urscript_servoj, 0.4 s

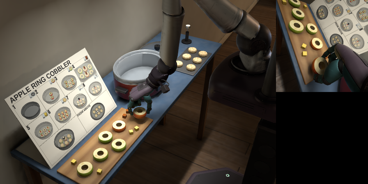R joints -34 52 -9 125 -25 -36 14, 402 217 58, 0 0 -100, 73 68 0, 35, tips 15 11 124, 15 78 125, 6 44 65, -10 41 58, -21 40 53. Torso joints 781. Base. Camera -172 1027 890, 47 -66 -59, -82 -57 -2
servoj([-0.6020, 0.9053, -0.1638, 2.1817, -0.4384, -0.6349, 0.2379])
rq_move(163)
set_thumb([0.015, 0.011, 0.124])
set_index([0.015, 0.078, 0.125])
set_middle([0.006, 0.044, 0.065])
set_ring([-0.010, 0.041, 0.058])
set_little([-0.021, 0.040, 0.053])
set_torso([0.781])
set_base([0.000, 0.000, 0.0000])

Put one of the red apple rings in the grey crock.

servoj([-0.4060, 0.5634, -0.0415, 2.2397, -0.7419, -0.3667, 0.4128])
rq_move(202)
set_thumb([0.015, 0.024, 0.123])
set_index([0.016, 0.066, 0.124])
set_middle([0.006, 0.045, 0.063])
set_ring([-0.010, 0.042, 0.056])
set_little([-0.021, 0.041, 0.052])
